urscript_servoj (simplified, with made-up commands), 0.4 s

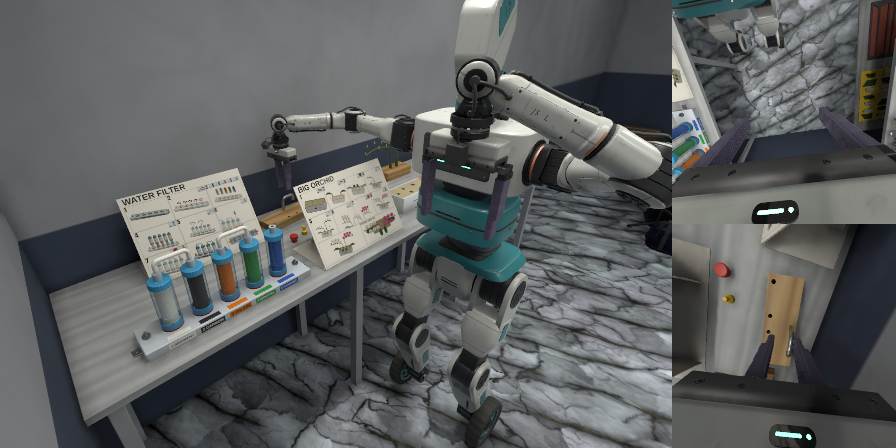R joints 98 106 -95 77 -92 91 -37, 237 -709 951, 0 0 -100, 12 -99 0, 36. L joints 111 37 -74 98 113 -115 68, 406 170 1186, 0 0 -100, 0 100 0, 128. Torso joints 389. Base. Camera 982 476 1516, -57 -66 -48, -75 66 -2
right: servoj([1.7079, 1.8507, -1.6645, 1.3354, -1.6121, 1.5962, -0.6380])
right: rq_move(184)
left: servoj([1.9420, 0.6498, -1.2984, 1.7114, 1.9671, -2.0001, 1.1907])
left: rq_move(0)
set_torso([0.389])
set_base([0.000, 0.000, 0.0000])

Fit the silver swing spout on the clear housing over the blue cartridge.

right: servoj([1.6913, 1.8495, -1.7038, 1.3288, -1.5966, 1.5413, -0.6411])
set_base([0.000, 0.000, -0.0001])
